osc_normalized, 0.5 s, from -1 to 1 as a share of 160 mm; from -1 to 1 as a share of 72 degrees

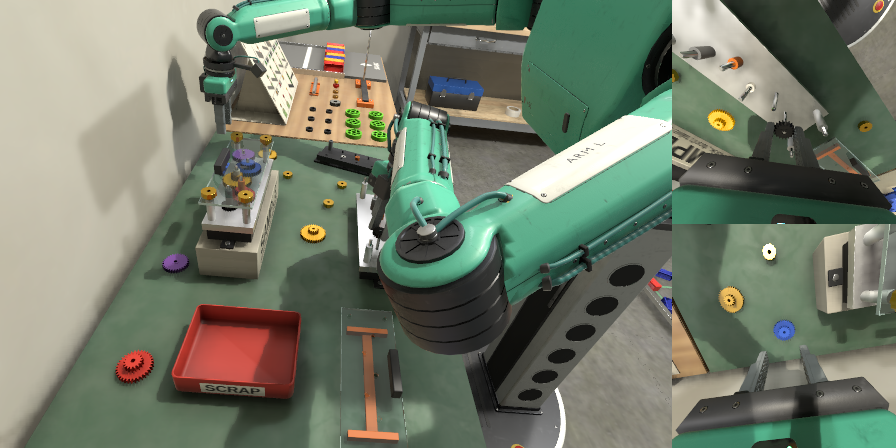R 767 -224 135, 1 0 -100, 0 100 0, 46. L 396 74 92, 17 12 -98, -56 83 1, 28. Base. Camera 519 657 552, -5 -79 -62, -99 -2 10

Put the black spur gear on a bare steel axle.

[0.000, 0.000, 0.000, 0.000, 0.000, 0.000, 0.17, 0.000, 0.007, -0.064, 0.000, 0.000, 0.000, 0.67, 0.000, 0.000, 0.000]
